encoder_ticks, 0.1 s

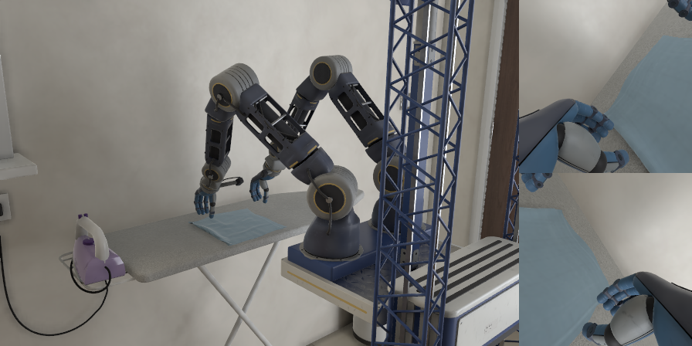R joints -12 35 -2 116 16 -6 -15, 715 -40 959, -3 -3 -100, 99 13 -4, 30, tips 12 18 104, 18 60 105, 3 61 105, -11 61 102. L joints 36 41 32 118 19 -11 -44, 722 175 953, 3 -4 -100, -99 13 -4, 30, tips 13 -18 104, 18 -61 105, 3 -61 105, -10 -61 102. Torso joints 599. Camera -619 1012 1498, 76 -60 -25, -62 -79 0
1913,2444,2025,3370,2234,1980,1881,30,12,18,104,18,60,105,3,61,105,-11,61,102,2456,2515,2415,3385,2265,1923,1548,30,13,-18,104,18,-61,105,3,-61,105,-10,-61,102,599

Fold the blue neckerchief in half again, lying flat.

1919,2468,2009,3373,2271,1926,1916,30,13,18,104,18,60,105,3,61,105,-11,61,102,2337,2490,2303,3395,2366,1893,1575,30,13,-18,104,18,-61,105,3,-61,105,-10,-61,102,599
